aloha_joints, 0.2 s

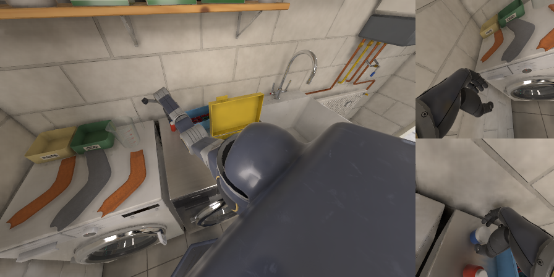R joints 27 66 -10 28 -10 -61 34, 680 -519 49, 0 0 -100, 63 -78 0, 54, tips 15 12 124, 24 81 126, 7 81 126, -10 40 66, -21 39 59. L joints 22 20 5 118 23 -101 -25, 454 290 114, 9 -2 -100, -98 18 -9, 36, tips 15 -21 124, 21 -72 125, 4 -72 125, -12 -73 122, -28 -75 109. Torso joints 591. Base. Head -56 47. Camera 79 -67 602, 39 -56 -73, -82 -57 0
[0.376, 0.357, 0.091, 2.056, 0.398, -1.770, -0.442, 0.38, 0.015, -0.021, 0.124, 0.021, -0.072, 0.125, 0.004, -0.072, 0.125, -0.012, -0.073, 0.122, -0.028, -0.075, 0.109, 0.465, 1.147, -0.183, 0.492, -0.176, -1.073, 0.590, 0.56, 0.015, 0.012, 0.124, 0.024, 0.081, 0.126, 0.007, 0.081, 0.126, -0.010, 0.040, 0.066, -0.021, 0.039, 0.059, 0.591, 0.000, 0.000, 0.000, -0.969, 0.816]

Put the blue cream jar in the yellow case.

[0.376, 0.357, 0.091, 2.056, 0.398, -1.770, -0.442, 0.37, 0.015, -0.021, 0.124, 0.021, -0.072, 0.125, 0.004, -0.072, 0.125, -0.012, -0.072, 0.122, -0.028, -0.074, 0.110, 0.465, 1.148, -0.183, 0.492, -0.176, -1.073, 0.590, 0.50, 0.015, 0.018, 0.124, 0.024, 0.077, 0.126, 0.006, 0.076, 0.126, -0.010, 0.040, 0.066, -0.021, 0.040, 0.059, 0.591, 0.000, 0.000, 0.000, -0.968, 0.816]
